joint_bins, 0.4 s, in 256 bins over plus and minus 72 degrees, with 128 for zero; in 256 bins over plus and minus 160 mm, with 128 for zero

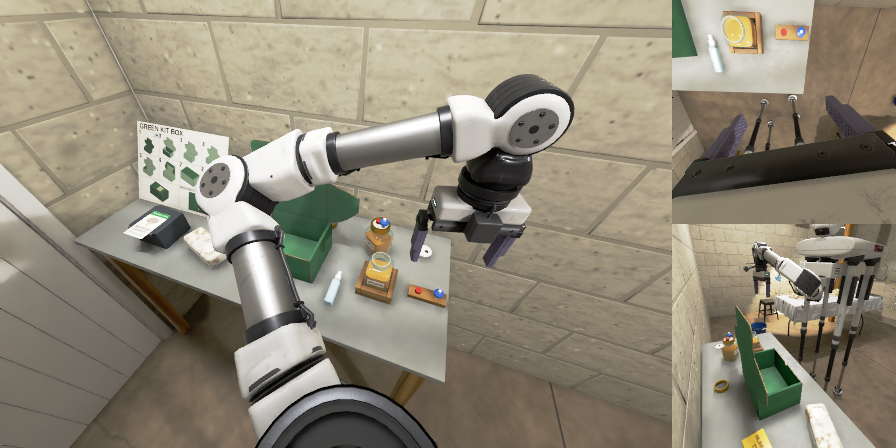R joints -36 103 58 124 60 108 84, 532 -158 306, 0 0 -100, 0 -100 0, 110. Torso joints 605. Base. Camera 252 8 622, 73 7 -68, 9 -100 0

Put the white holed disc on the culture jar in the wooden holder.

125 133 138 125 131 119 136 167 128 128 128 128
